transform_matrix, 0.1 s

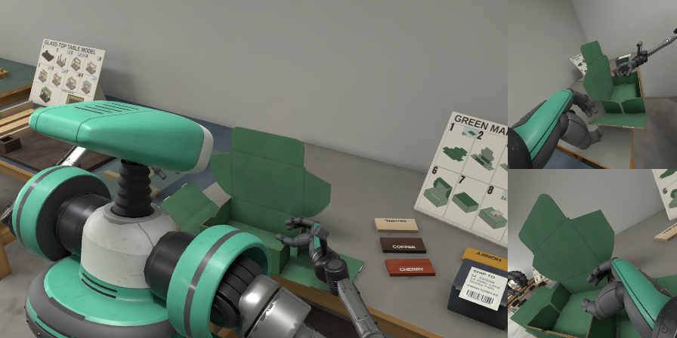R 484 -83 881, 3 97 -23, 99 0 12, 34, tips 15 22 124, 24 71 126, 7 72 126, -10 40 66, -21 39 60. L 471 284 950, -3 -47 -88, -57 73 -37, 31, tips 15 -25 124, 24 -70 125, 6 -71 125, -10 -40 65, -22 -39 59. Base. Camera -417 -610 1629, 72 50 -48, 56 -83 -2
right matrix: -0.122 0.992 0.025 0.484 0.233 0.004 0.973 -0.083 0.965 0.124 -0.231 0.881; gripper: 0.034; thumb: 0.015 0.022 0.124; index: 0.024 0.071 0.126; middle: 0.007 0.072 0.126; ring: -0.010 0.040 0.066; little: -0.021 0.039 0.060
left matrix: -0.824 -0.567 -0.027 0.471 -0.490 0.734 -0.470 0.284 0.286 -0.374 -0.882 0.950; gripper: 0.031; thumb: 0.015 -0.025 0.124; index: 0.024 -0.070 0.125; middle: 0.006 -0.071 0.125; ring: -0.010 -0.040 0.065; little: -0.022 -0.039 0.059
base: 0.000 0.000 0.000

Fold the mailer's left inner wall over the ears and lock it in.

right matrix: -0.129 0.991 0.025 0.484 0.228 0.005 0.974 -0.082 0.965 0.132 -0.227 0.874; gripper: 0.039; thumb: 0.001 0.017 0.123; index: 0.023 0.070 0.126; middle: 0.006 0.071 0.125; ring: -0.009 0.040 0.067
left matrix: -0.963 -0.268 0.019 0.448 -0.245 0.846 -0.473 0.292 0.110 -0.460 -0.881 0.923; gripper: 0.024; thumb: 0.015 -0.028 0.124; index: 0.024 -0.065 0.125; middle: 0.006 -0.066 0.125; ring: -0.010 -0.040 0.066; little: -0.021 -0.039 0.060
